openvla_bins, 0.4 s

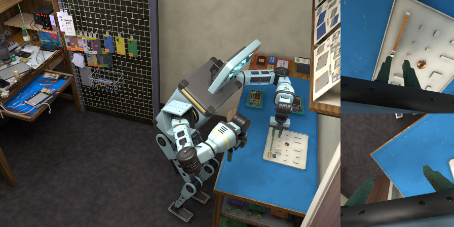R 336 201 1730, 0 76 65, 61 -51 60, 110. L 645 129 2039, 0 76 65, 97 15 -18, 26. Base. Camera 2329, 0 -76 -65

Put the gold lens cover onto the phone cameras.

128 128 128 128 128 128 255 105 160 93 127 144 141 60 128 128 128
